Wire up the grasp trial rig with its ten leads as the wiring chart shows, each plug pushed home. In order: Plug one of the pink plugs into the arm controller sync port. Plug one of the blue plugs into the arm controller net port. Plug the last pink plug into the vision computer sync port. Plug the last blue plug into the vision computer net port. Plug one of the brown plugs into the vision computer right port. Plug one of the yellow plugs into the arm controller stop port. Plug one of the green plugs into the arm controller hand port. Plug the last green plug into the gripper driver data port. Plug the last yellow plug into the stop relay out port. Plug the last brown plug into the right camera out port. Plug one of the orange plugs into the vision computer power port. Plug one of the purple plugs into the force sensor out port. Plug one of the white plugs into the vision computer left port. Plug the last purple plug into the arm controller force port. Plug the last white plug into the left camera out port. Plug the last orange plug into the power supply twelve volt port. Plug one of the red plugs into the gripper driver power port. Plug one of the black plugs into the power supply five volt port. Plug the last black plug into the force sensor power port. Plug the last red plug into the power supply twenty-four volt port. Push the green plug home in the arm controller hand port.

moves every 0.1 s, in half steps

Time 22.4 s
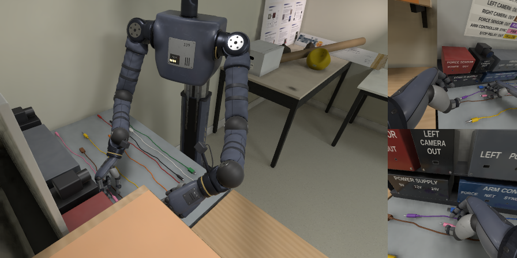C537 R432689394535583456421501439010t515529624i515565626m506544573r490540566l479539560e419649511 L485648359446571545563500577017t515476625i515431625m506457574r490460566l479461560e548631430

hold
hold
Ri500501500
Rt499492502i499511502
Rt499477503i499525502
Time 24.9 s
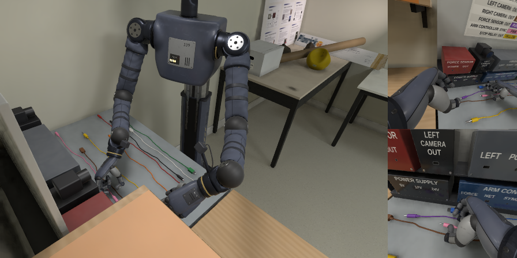C537 R432689394535583456421501438013t517526606i518565607m507543574r490540565l479539559e419649511 L485648359446571545563500577017t515476625i515431625m506457574r490460566l479461560e548631430

Rt500500499i500498499
Rt501508498i501494498m500500498r500500499l500501499
Rt500500501i500499500m500501500r500499500l499500500
Rt500504499i500497499m500500499r500500499l500500499
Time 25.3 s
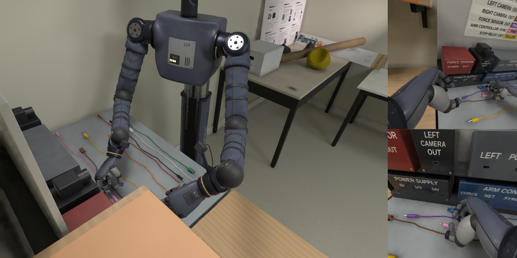C537 R432689394535583456421501438007t518530605i518562606m507543573r490540565l478539559e419649511 L485648359446571545563500577017t515476625i515431625m506457574r490460566l479461560e548631430

Rt500498502i499504502m500500502r500500501l500500501
Rt500499501r500500501
hold
hold
R502504499
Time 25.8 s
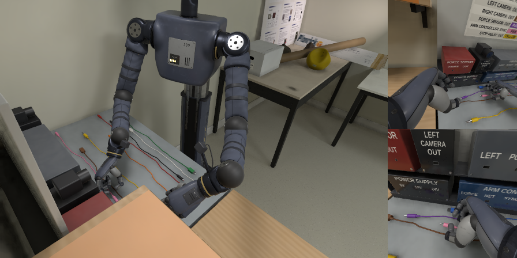C537 R432689394535583456421501438010t518529607i517565608m507543575r490540566l478539560e419649511 L485648359446571545563500577017t515476625i515431625m506457574r490460566l479461560e548631430

R504508495501498502500
R504510495
R504510495501498502500
R504508495501496502500
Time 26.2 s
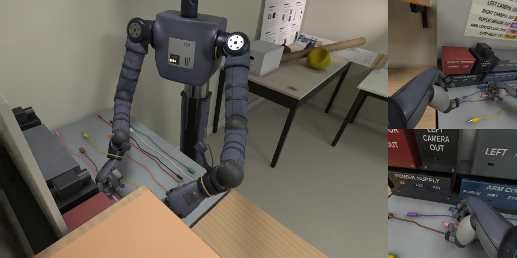C537 R433691393535584457422500437010t518529607i517565608m507543575r490540566l478539560e420649509 L485648359446571545563500577017t515476625i515431625m506457574r490460566l479461560e548631430

R503508497
R502510499503496503500
R502510499503494503500
R500510500503494503500
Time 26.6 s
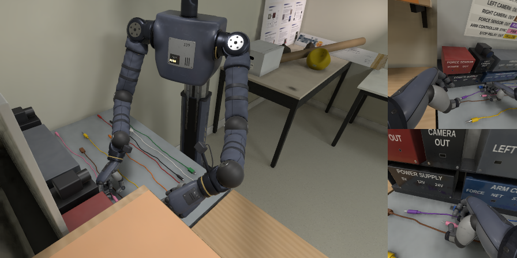C537 R434693393534585460424500435010t518529607i517565608m507543575r490540566l478539560e420649508 L485648359446571545563500577017t515476625i515431625m506457574r490460566l479461560e548631430

R499512502505494504500
R500510500503496503500
R501510498
R502512501500498500500
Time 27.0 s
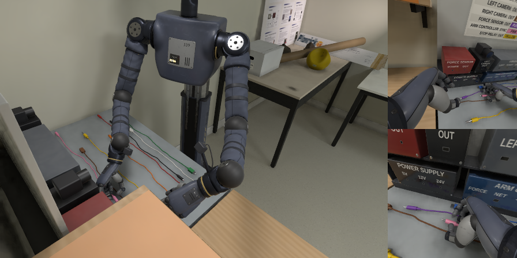C537 R434696393534586463426500432010t518529607i517565608m507543575r490540566l478539560e419648507 L485648359446571545563500577017t515476625i515431625m506457574r490460566l479461560e548631430

R500510500
R500510500
R500508500
R499508502
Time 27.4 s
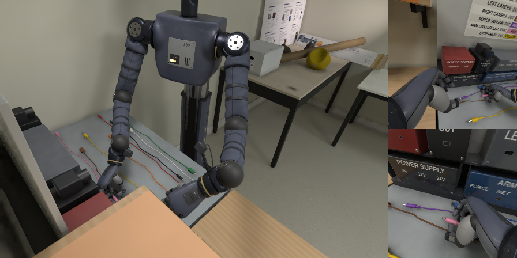C537 R434698393534586463427500432010t518529607i517565608m507543575r490540566l478539560e420648507 L485648359446571545563500577017t515476625i515431625m506457574r490460566l479461560e548631430

R500506500
R500504500
R500502500
hold
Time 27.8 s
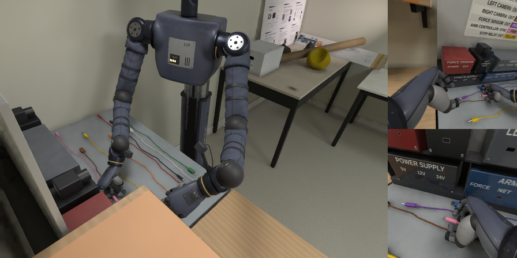C537 R434699393534586463427500432010t518529607i517565608m507543575r490540566l478539560e420648507 L485648359446571545563500577017t515476625i515431625m506457574r490460566l479461560e548631430

R500502500
hold
R500502500
hold
R500504500
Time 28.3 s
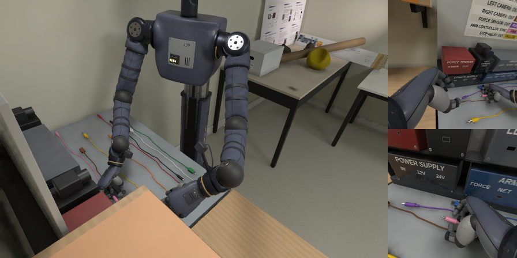C537 R434699393534586463427500432010t518529607i517565608m507543575r490540566l478539560e420648507 L485648359446571545563500577017t515476625i515431625m506457574r490460566l479461560e548631430

hold
R500500500
hold
hold
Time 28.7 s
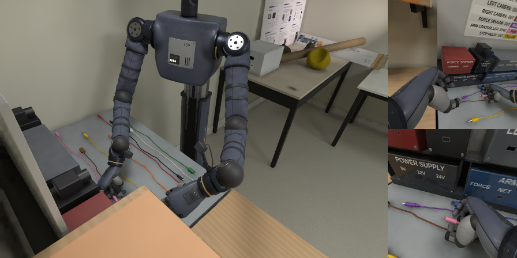C537 R434699393534586463427500432010t518529606i517565608m507543575r490540566l478539560e420648507 L485648359446571545563500577017t515476625i515431625m506457574r490460566l479461560e548631430

hold
hold
hold
hold
Rt499500500
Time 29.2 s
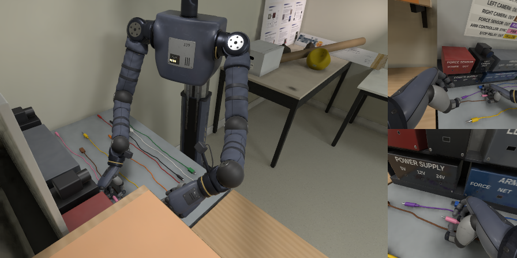C537 R434699393534586463427500432010t518529606i517565608m507543575r490540566l478539560e420648507 L485648359446571545563500577017t515476625i515431625m506457574r490460566l479461560e548631430

hold
R500502500i500501499
Rt499501500i500498500
R500502500t500505500i501495500
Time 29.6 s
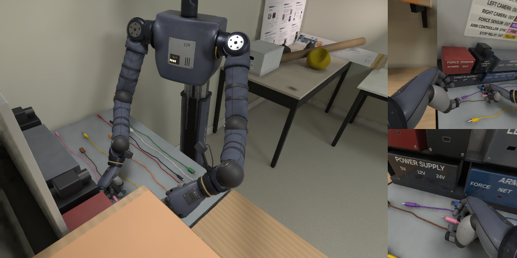C537 R434699393534586463427500432010t517529606i518564608m507543575r490540566l478539560e420648507 L485648359446571545563500577017t515476625i515431625m506457574r490460566l479461560e548631430

hold
Ri500495500
Ri500495500
Rt500502500i501495500
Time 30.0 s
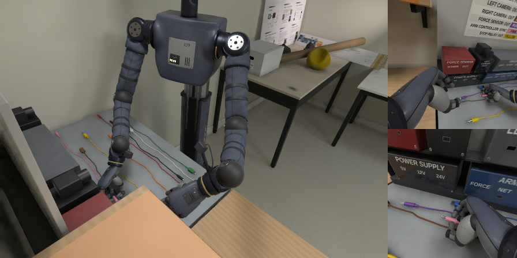C537 R434699393534586463427500432002t518533606i518558608m507543575r490540566l478539560e420648507 L485648359446571545563500577017t515476625i515431625m506457574r490460566l479461560e548631430

Rt500502500i501495500
Rt500499499i500499499
Rt500503498i500496498m500500498r500500498l500500499
Rt500504498i501495497m500500497r500500497l501500497
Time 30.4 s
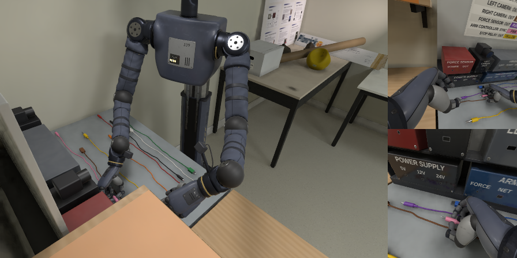C537 R434699393534586463427500432001t518534606i519556608m507543574r490540565l478539559e420648507 L485648359446571545563500577017t515476625i515431625m506457574r490460566l479461560e548631430

Rm500500497
R500502500m500500497r500500497
Rm500500497r500500497l500500498
Rm500500497l500500498
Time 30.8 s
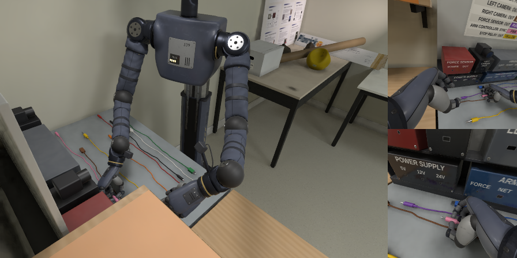C537 R434699393534586463427500432000t518534606i519556608m507543569r490540561l479539556e420648507 L485648359446571545563500577017t515476625i515431625m506457574r490460566l479461560e548631430

Rm500500497r500500497l500500498
Rm500500497l500501498
hold
Rm500501498r500501498l500501498
hold
R500500500
R500498500m500500499r500502499l500501499
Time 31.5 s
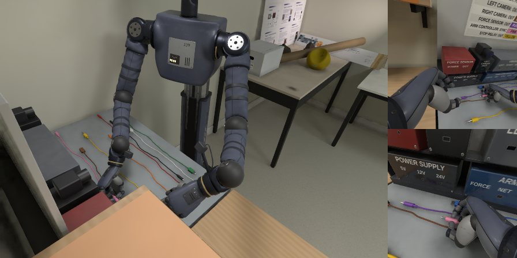C537 R434699393534586463427500432001t518534606i519556608m507544565r490541558l478541552e420648507 L485648359446571545563500577017t515476625i515431625m506457574r490460566l479461560e548631430

R500496500
R500490500
R500484500
R500480500
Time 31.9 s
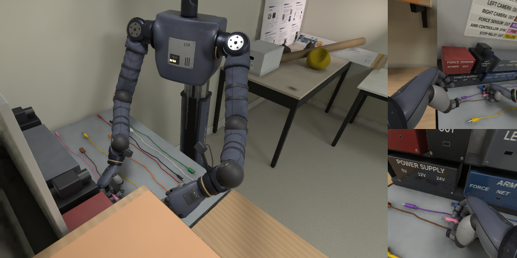C537 R434697393534586463427500432001t518534606i519556608m507544565r490543557l478542552e420648507 L485648359446571545563500577017t515476625i515431625m506457574r490460566l479461560e548631430

R500480500
R501480498
R500482500
R500482500
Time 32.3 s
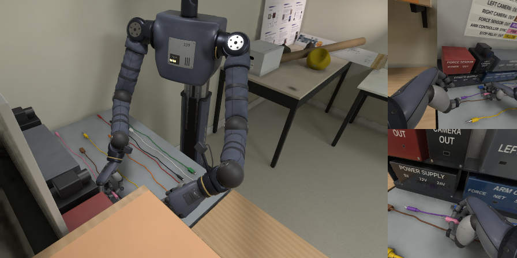C537 R434693393534586463427500432001t518534606i519556608m507544565r490543557l478542552e419648507 L485648359446571545563500577017t515476625i515431625m506457574r490460566l479461560e548631430

R500480500
R499482502
R499486502
R500492500
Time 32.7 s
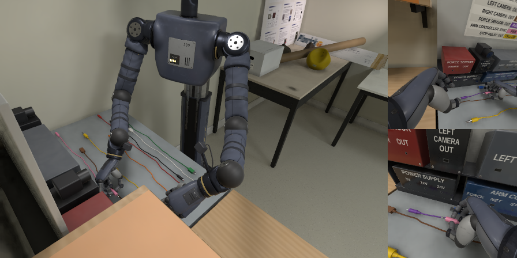C537 R434689393534586463427500432001t518534606i519556608m507544565r490543557l478542552e418648507 L485648359446571545563500577017t515476625i515431625m506457574r490460566l479461560e548631430

hold
R500498500
hold
Rt500504498
Rt501507497i501493497
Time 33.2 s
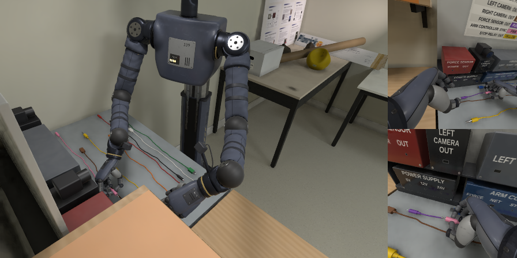C537 R434689393534586463427500432001t518534606i519556608m507544565r490543557l478542552e418648507 L485648359446571545563500577017t515476625i515431625m506457574r490460566l479461560e548631430

Rt501510495i502491495
Rm500501499r499500499
Ri501490494m500501498
Rl500500499
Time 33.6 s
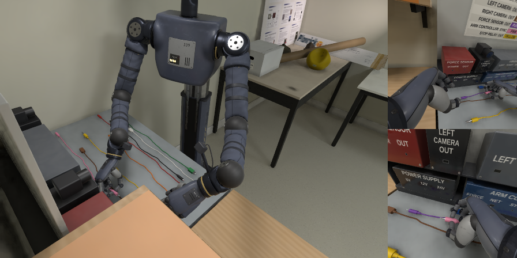C537 R434689393534586463427500432001t518534606i521556608m507545563r490542556l478542552e418648507 L485648359446571545563500577017t515476625i515431625m506457574r490460566l479461560e548631430

Rr500501499
hold
R500500500500502500500
R499498504500506500500
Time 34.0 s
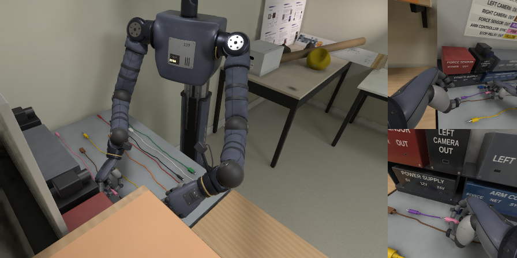C537 R434689393534586463426500433001t518534606i520555608m507545563r490543556l478542551e419648507 L485648359446571545563500577017t515476625i515431625m506457574r490460566l479461560e548631430

R496498507501510498500e501502504
R494496509501514498500e491498502
R492496512501518496500e493498502
R492494514502524494500e503502505
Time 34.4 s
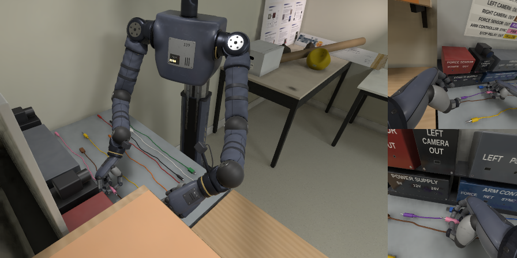C537 R432688395531586459418502442001t518534606i520555608m507545563r490543556l478542551e418648508 L485648359446571545563500577017t515476625i515431625m506457574r490460566l479461560e548631430

R491496516502526494500e503502503
R491496516502528494500e501502502
R489494518502528494500
R489494518502528494500e501500502
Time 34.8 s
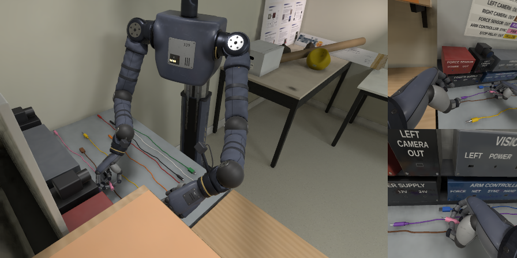C537 R430687399526585454408507461001t518534606i520555608m507545563r490543556l478542551e419649509 L485648359446571545563500577017t515476625i515431625m506457574r490460566l479461560e548631430

R489496518501528496500e496498499
R487496517501528496500
R487498517502528494500
R488496515502528494500e513504499
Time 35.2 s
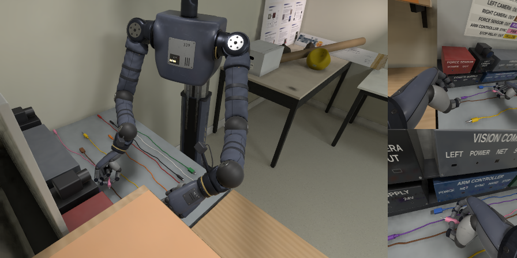C537 R427686402519584450402511481001t518534606i520555608m507545563r490543556l478542551e421649509 L485648359446571545563500577017t515476625i515431625m506457574r490460566l479461560e548631430

R485494517502526494500e498498493
R485496517502526494500e494496492
R485496517502528494500
R485496517502528494500
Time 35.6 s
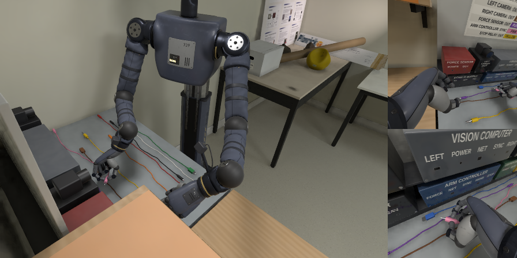C537 R423685406512584447401515502001t518534606i520555608m507545563r490543556l478542551e421649508 L485648359446571545563500577017t515476625i515431625m506457574r490460566l479461560e548631430

R487498517502528494500
R484496514501528496500
R481498516502528494500
R481500516502528494500t502510495e508500492
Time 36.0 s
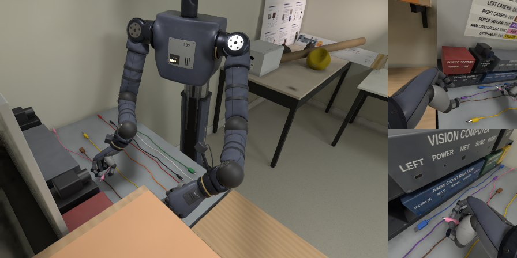C537 R419685409504584446405520523001t518534606i520555608m507545563r490543556l478542551e425650508 L485648359446571545563500577017t515476625i515431625m506457574r490460566l479461560e548631430

R479500515502528494500
R477498515502528494500
R477500515502528494500
R477502516501526496500
